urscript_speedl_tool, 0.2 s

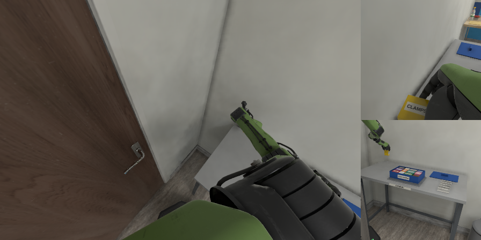R 446 671 474, 24 87 44, 88 0 -48, 27, tips 15 17 124, 15 74 125, 6 45 66, -10 42 59. Base. Head -25 52. Camera 834, 0 79 61, 100 0 0

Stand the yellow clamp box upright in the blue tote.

speedl(in_tool([0.005, -0.011, 0.009, -0.03, -0.01, -0.01]), a=5)
rq_move(224)
set_thumb([0.000, 0.000, 0.000])
set_index([0.000, 0.000, 0.000])
set_middle([0.000, 0.000, 0.000])
set_ring([0.000, 0.000, 0.000])
set_base([-0.035, 0.000, -0.05])
set_head([0.00, 0.00])
